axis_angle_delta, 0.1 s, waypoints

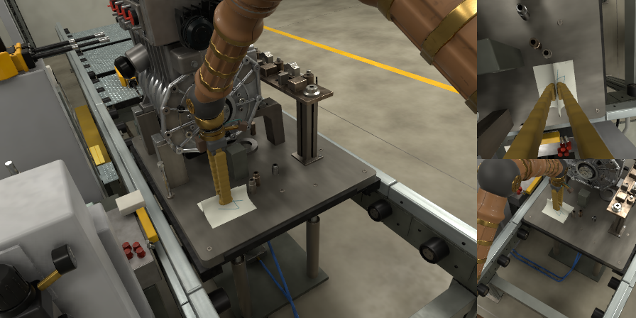R 994 81 644, 1 0 -100, -100 5 -1, 1. Camera 252 348 1327, 75 -33 -58, -48 -87 -12

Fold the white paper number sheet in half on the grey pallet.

position: 0.4 0.0 2.9; rotation: -0.08 -1.00 0.00 6.8; gripper: 0.0
